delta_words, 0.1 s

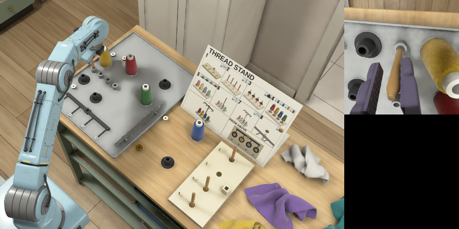R -309 1366 1160, -21 97 10, 44 0 90, 24. Base. Camera 1464, 2 84 54, 100 -2 0

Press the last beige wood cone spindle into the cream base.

B500500500
